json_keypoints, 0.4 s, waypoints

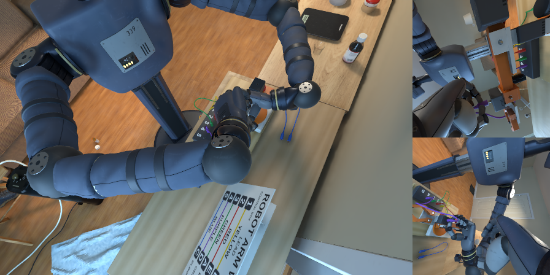R 492 106 407, 4 65 -76, -99 13 5, 11, tips 17 29 106, 17 66 108, 6 43 74, -10 40 66, -21 39 59. L 421 102 269, -3 -93 -37, 100 0 -7, 0, tips 18 -35 106, 19 -55 108, 6 -45 63, -10 -43 56, -22 -42 51. Base. Camera 671 -63 869, -39 12 -91, 61 78 -16
{"right": {"points": [486.3, 28.0, 498.2, 507.1, 104.1, 406.5, 476.1, 108.2, 408.2], "thumb": [17.1, 28.6, 106.3], "index": [17.2, 66.3, 108.3], "middle": [6.2, 43.5, 73.9], "ring": [-10.0, 39.8, 66.2], "little": [-21.1, 39.3, 59.4]}, "left": {"points": [424.5, 214.0, 312.4, 431.1, 102.3, 267.9, 411.2, 102.4, 269.3], "thumb": [18.5, -35.2, 106.2], "index": [18.7, -54.8, 107.9], "middle": [6.2, -45.2, 62.8], "ring": [-10.3, -43.1, 56.1], "little": [-21.8, -41.6, 50.9]}, "base": [0.0, 0.0, 0.000]}

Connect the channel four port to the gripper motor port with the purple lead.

{"right": {"points": [486.1, 27.5, 498.0, 507.2, 103.7, 406.3, 475.6, 107.9, 408.1], "thumb": [16.5, 28.6, 106.3], "index": [17.3, 66.8, 108.1], "middle": [6.2, 43.8, 73.7], "ring": [-10.0, 39.6, 65.9], "little": [-20.8, 39.3, 59.5]}, "left": {"points": [424.9, 213.8, 299.8, 431.5, 102.2, 254.9, 411.5, 102.3, 256.3], "thumb": [21.2, -52.2, 97.2], "index": [23.0, -37.9, 94.9], "middle": [6.2, -44.8, 63.1], "ring": [-10.5, -43.4, 56.0], "little": [-21.3, -41.6, 50.8]}}
